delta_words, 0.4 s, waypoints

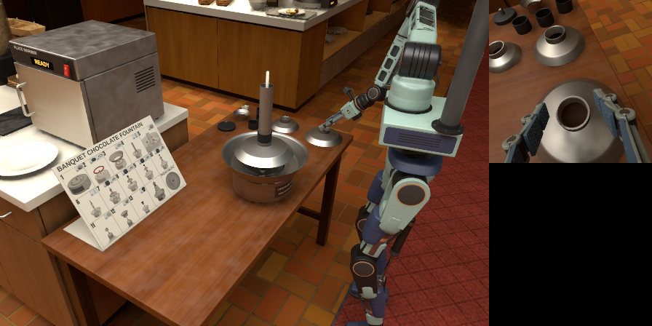R 392 846 1647, -59 71 39, 56 0 83, 70. Base. Camera 923, 1 54 84, 100 -1 0

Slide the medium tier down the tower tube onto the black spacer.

R left 1 down 17 near 2 close 7 B500500500
